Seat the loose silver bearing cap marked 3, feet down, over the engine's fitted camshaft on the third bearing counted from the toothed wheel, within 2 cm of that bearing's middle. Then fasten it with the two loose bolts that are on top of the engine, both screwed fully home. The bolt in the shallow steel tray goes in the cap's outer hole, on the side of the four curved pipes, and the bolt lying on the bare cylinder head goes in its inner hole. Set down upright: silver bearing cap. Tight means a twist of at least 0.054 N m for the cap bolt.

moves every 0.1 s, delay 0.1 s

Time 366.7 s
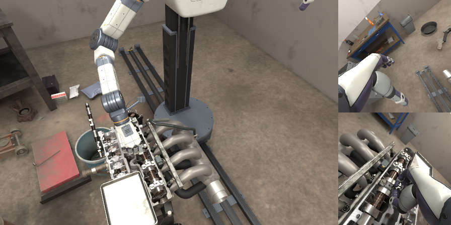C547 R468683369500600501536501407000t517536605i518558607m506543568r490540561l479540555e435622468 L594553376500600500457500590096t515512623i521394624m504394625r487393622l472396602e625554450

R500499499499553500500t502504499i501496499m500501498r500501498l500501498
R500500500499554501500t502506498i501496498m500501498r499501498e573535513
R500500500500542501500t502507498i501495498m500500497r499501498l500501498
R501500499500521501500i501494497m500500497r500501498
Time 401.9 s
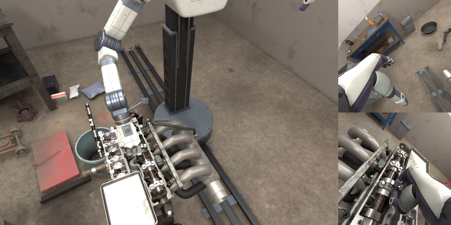C547 R468684369501600500524500403000t516535605i519556607m507544572r490540564l479540558e443628472 L594553376500600500457500590096t515512623i521394624m504394625r487393622l472396602e625554450

R500502500500515501500m500500499r500501498l500500499
R500502500
hold
Rt501502499i500497498
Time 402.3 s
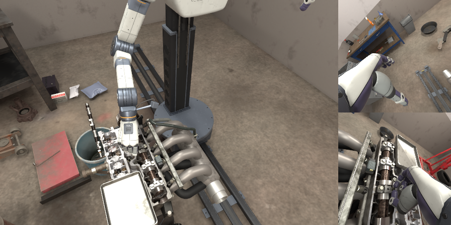C547 R468683369500600500503500400000t517535606i519556608m507544570r490541562l478540556e448631473 L594553376500600500457500590096t515512623i521394624m504394625r487393622l472396602e625554450

Rt500501500i500499500
Rt500499500i500501500
R500503500t500497500i500503500
R500503500500498500500t500495501i499504500
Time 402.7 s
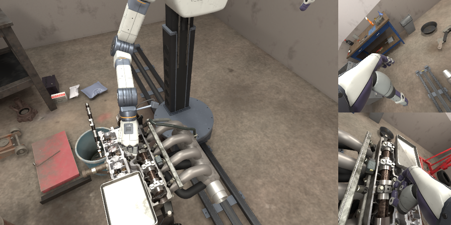C547 R468683369500600500503500400001t516534605i519557607m507544570r490541562l478540556e448631473 L594553376500600500457500590096t515512623i521394624m504394625r487393622l472396602e625554450

R500503500500489500500t500496501
R500502500500479500500i500501500
R500502500500474500500
R500502500500472500500
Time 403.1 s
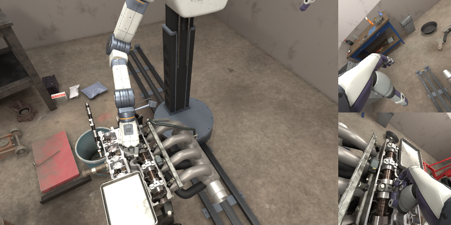C547 R468684369500600500523500403006t516531605i518560607m507544570r490541562l478540556e438625470 L594553376500600500457500590096t515512623i521394624m504394625r487393622l472396602e625554450

R501503500500472499500t501499501i500501501
R502503500500473499500t501500500
R502503501500482500500t500501500
R502503502501492500500t500502500i500502502
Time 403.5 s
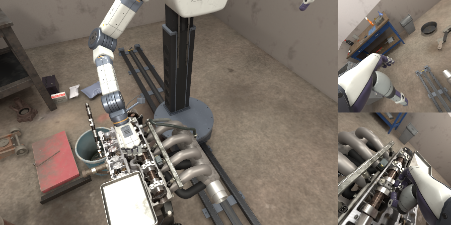C547 R468684368500600499558499418006t517530606i519559606m507543570r490541562l478540556e428615462 L594553376500600500457500590096t515512623i521394624m504394625r487393622l472396602e625554450

hold
hold
Rt501504500i500498502m499500504r500499504l501499503
R500503500t501505500i500497502
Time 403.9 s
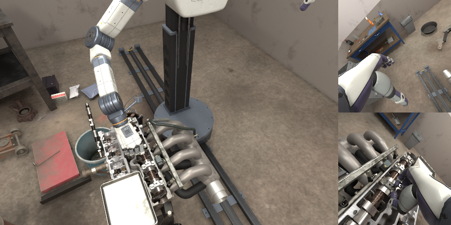C547 R468684369500600500560500420004t517532606i519559606m507543570r490541562l478540556e428615462 L594553376500600500457500590096t515512623i521394624m504394625r487393622l472396602e625554450

R500503500500501500500
Rt500498500
Rt501505497i500497498m500500499r500500499l500501499
R500504500501502501500t502511493i502491494m500500497r500500497l500500498
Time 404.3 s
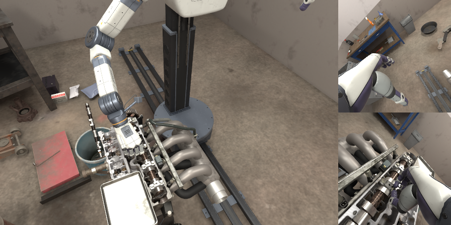C547 R468684369501600499559499420001t517534607i519556607m506543574r490540566l479539559e428615462 L594553376500600500457500590096t515512623i521394624m504394625r487393622l472396602e625554450

R499504501501510501500t502516491i502487492l501500497e508510509
R500503501500519500500m500500497r500500497l501500497
R500503502500524500500t501516491i501486492m500500497r500500497
R500503502501525500500m500500497l500500498
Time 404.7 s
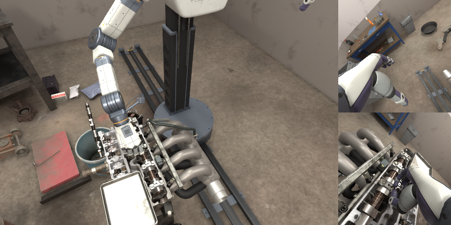C547 R468684369500600499545499411000t517536606i521556606m506543570r490540562l479539556e433620467 L594553376500600500457500590096t515512623i521394624m504394625r487393622l472396602e625554450

R500504501501526500500m500500497r500500497l500500498
R499504501500524500500
R499503501500516501500t505516491m500500497r500501497l500501498
hold
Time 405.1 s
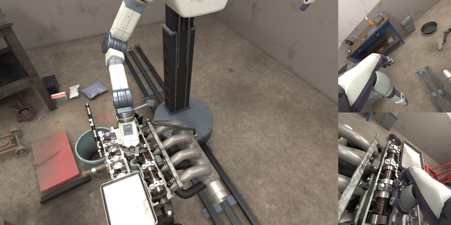C547 R468684369501600499513499401000t515536606i519556607m506543567r490540559l479539554e443628472 L594553376500600500457500590096t515512623i521394624m504394625r487393622l472396602e625554450

Rm501500497r500501498l500501498
hold
Rt504512493i502488493m500501499r500501499
Rt501504498i501496498m499500501r500500501l500500501
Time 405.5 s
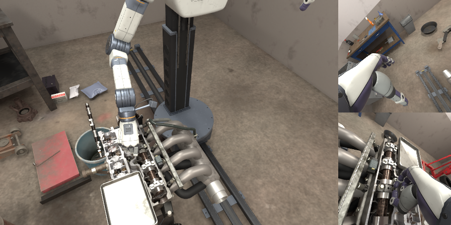C547 R468684369500600500511500401000t515536606i519556607m507544564r490541557l478540552e443628472 L594553376500600500457500590096t515512623i521394624m504394625r487393622l472396602e625554450

Rt499499500i499501500
R501502501t499497500i498503500
R500501500500498500500t500496501i499504500
R500501500500490500500i499503500
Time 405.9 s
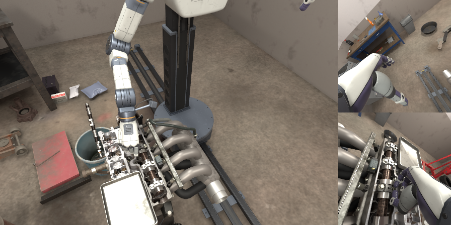C547 R468684369500600500511500401002t515534605i519558607m506544565r490541558l478540553e443628472 L594553376500600500457500590096t515512623i521394624m504394625r487393622l472396602e625554450

R500501499500482500500
R500501499500477500500t500498500
R500501499500476499500
R500501500500476499500
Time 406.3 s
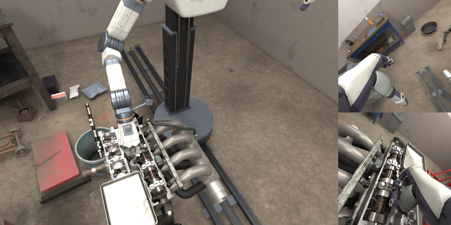C547 R468684369499600500536500407005t515531606i518560607m506544565r490541558l478540553e432620467 L594553376500600500457500590096t515512623i521394624m504394625r487393622l472396602e625554450

R501501500500476500500t500501500e484481481
R502501500500476500500
R501501500501478500500
R500501500501486500500i500501502
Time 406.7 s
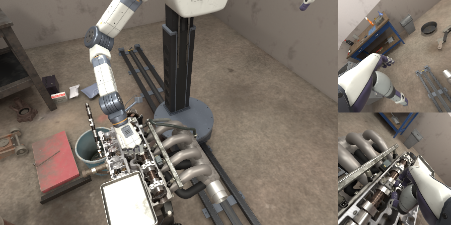C547 R468684369500600499566500425005t515532606i518560606m506543565r490541558l478540553e427612459 L594553376500600500457500590096t515512623i521394624m504394625r487393622l472396602e625554450

hold
hold
R500502500500500500500
R500502500i499501501
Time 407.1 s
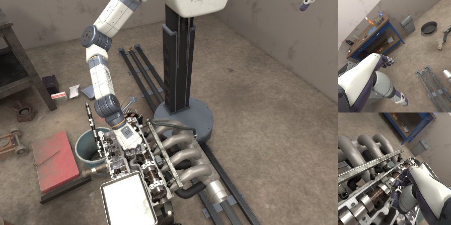C547 R468684369500600500572500430005t515532606i519560607m506544565r490541558l478540553e426612458 L594553376500600500457500590096t515512623i521394624m504394625r487393622l472396602e625554450

hold
Rt502504501i500497502m500500509r500499508l501499507
Ri500496501
Ri500496501
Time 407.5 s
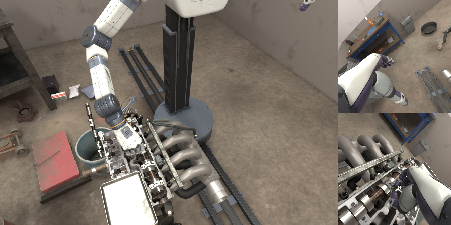C547 R468684368500600500572500431002t516534606i518558607m506543570r490540562l479539556e426612458 L594553376500600500457500590096t515512623i521394624m504394625r487393622l472396602e625554450

R500503501501501500500t501498500i501495501
Rt501501498i500498499
Rt501503497i500497498m500500499r500500498l500500499
R500503501500503500500t501505498m500500498l500500498
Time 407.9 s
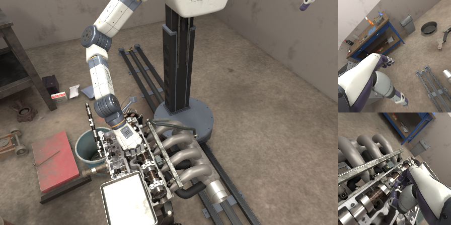C547 R468684368500600500572500430000t517534606i519555607m506543574r490540566l479539560e426612458 L594553376500600500457500590096t515512623i521394624m504394625r487393622l472396602e625554450

R500502501500511500500i501497498m500500497r500500497l500500497
R500502501500520500500m500500497
R500503501500525501500t501505498i501495498r500501498l500501498
R500502502500527501500m500500498
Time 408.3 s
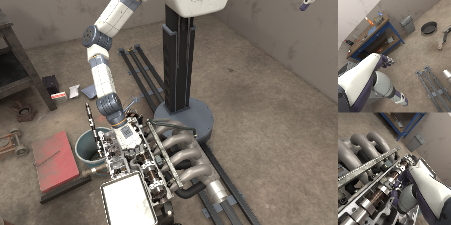C547 R468684368500600500557500418000t517535605i519556607m506543570r490540563l479539557e428615463 L594553376500600500457500590096t515512623i521394624m504394625r487393622l472396602e625554450

R500502502500527500500
R499503501500528500500
R499503501500528500500t502506498i501493497r499500499
R500502501500526500500
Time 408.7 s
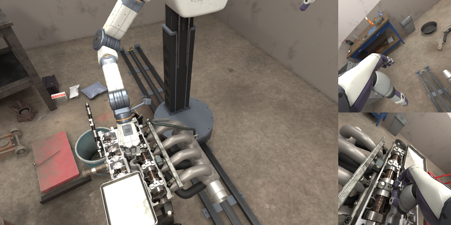C547 R468684369500600500523500403000t516535605i519556608m506543569r490541562l479540556e438625471 L594553376500600500457500590096t515512623i521394624m504394625r487393622l472396602e625554450

R500502501500517500500t502507498i501492496m500500499r500501498l500500499
Rt503508497i502491495
hold
Rt504509496i502490494m500501499l501500499
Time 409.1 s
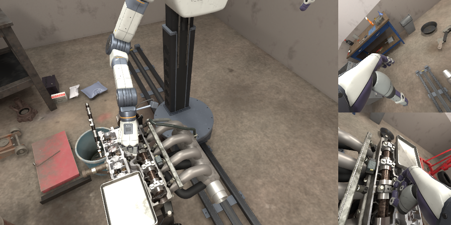C547 R467684369500600499504499400000t516535606i519556608m506543568r490542560l478540555e444628473 L594553376500600500457500590096t515512623i521394624m504394625r487393622l472396602e625554450

hold
Rt503510495i501489493m500501498r500500499
hold
Rt504511495i502488492r499500498l500501499
hold
Rt504513494i503487491m500500499r500501499l500501499
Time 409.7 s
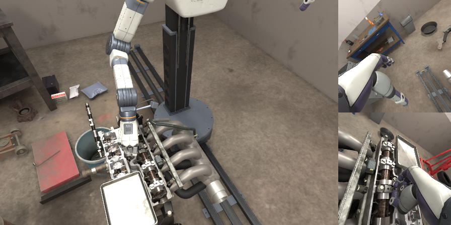C547 R467684369500600499504499400000t516535605i519556608m506545565r490542558l478541553e444628473 L594553376500600500457500590096t515512623i521394624m504394625r487393622l472396602e625554450

hold
Rt504514494i503486491m500500499r500501499l500500499
hold
Rt504515493i503485490m500500499l500500499
Rt504515492i503484489r500500499
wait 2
R501503500501507500500
R501503501501513500500t504515492m500500499r500501499l500500499
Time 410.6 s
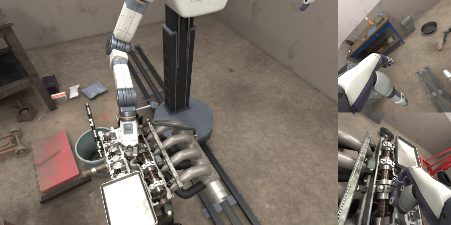C547 R467684369500600500501500400000t516535606i519556608m506545564r490543557l478541552e445629473 L594553376500600500457500590096t515512623i521394624m504394625r487393622l472396602e625554450

R501502501500515500500
R501503500500515500500
R501503500500516500500
R501502501500515500500
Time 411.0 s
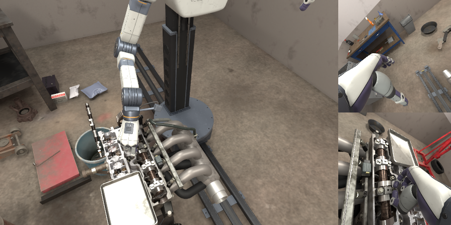C547 R467684369500600500478500402000t514536606i520556608m506545563r490543556l478541551e454633474 L594553376500600500457500590096t515512623i521394624m504394625r487393622l472396602e625554450

R501502500500510500500
R501503500
hold
hold
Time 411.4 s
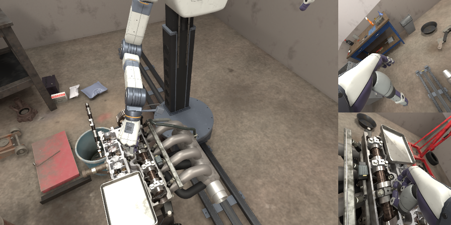C547 R467684369501600500473500404000t514536606i520556608m506545563r490543556l478541551e457635474 L594553376500600500457500590096t515512623i521394624m504394625r487393622l472396602e625554450

R501502500t504508497i501491495
R501502500500500501500t499500500i500499500
R501500500t500498500i500502500
R501497500500498500500t500495502i500505500
R501497500500483500500t501495500
